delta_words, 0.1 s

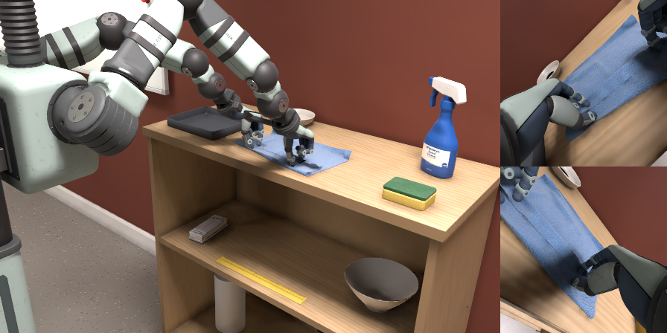R 119 468 1133, 3 100 4, 72 -5 69, 4, tips 12 27 104, 13 52 105, 6 37 63, -8 33 55. L 17 468 1250, 17 98 -12, -74 4 -67, 5, tips 13 -27 104, 13 -52 106, 5 -37 63, -9 -34 55. Camera 1361, 0 39 92, 100 -1 0

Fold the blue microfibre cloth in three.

R right 1 down 3 away 1 tipaway 0 open 7t501494500i500504501m500500500r500500500 L right 1 down 3 away 1 tipaway 0 open 7t500504501i500497500m499500500r500500500
